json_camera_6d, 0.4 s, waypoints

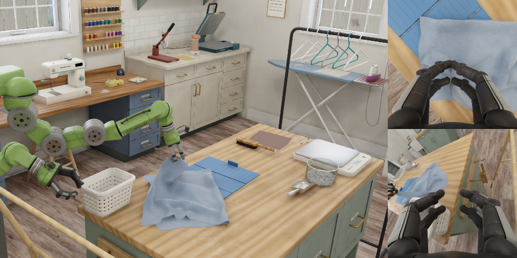R -442 225 1687, 82 54 20, -33 73 -59, 28, tips 19 -22 146, 18 22 147, -18 22 147, -18 -22 147. L -69 134 2083, 29 87 40, 17 36 -92, 0, tips 18 2 146, 18 -6 147, -18 -11 143, -18 5 142. Camera 1924, 5 -93 -36
{"right": {"position": [-0.442, 0.225, 1.687], "rotation": [0.466, -0.419, -0.779, -0.334, 0.732, -0.594], "gripper": 0.028, "thumb": [0.019, -0.022, 0.146], "index": [0.018, 0.022, 0.147], "middle": [-0.018, 0.022, 0.147], "ring": [-0.018, -0.022, 0.147]}, "left": {"position": [-0.069, 0.134, 2.083], "rotation": [0.942, -0.333, 0.043, 0.171, 0.365, -0.915], "gripper": 0.000, "thumb": [0.018, 0.002, 0.146], "index": [0.018, -0.006, 0.147], "middle": [-0.018, -0.011, 0.143], "ring": [-0.018, 0.005, 0.142]}}

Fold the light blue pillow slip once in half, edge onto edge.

{"right": {"position": [-0.442, 0.225, 1.687], "rotation": [0.466, -0.419, -0.779, -0.334, 0.732, -0.593], "gripper": 0.028, "thumb": [0.019, -0.022, 0.146], "index": [0.018, 0.022, 0.147], "middle": [-0.018, 0.022, 0.147], "ring": [-0.018, -0.022, 0.147]}, "left": {"position": [-0.059, 0.163, 2.098], "rotation": [0.937, -0.346, 0.046, 0.180, 0.367, -0.913], "gripper": 0.000, "thumb": [0.018, -0.029, 0.123], "index": [0.018, 0.040, 0.109], "middle": [-0.018, 0.025, 0.120], "ring": [-0.018, -0.029, 0.117]}}
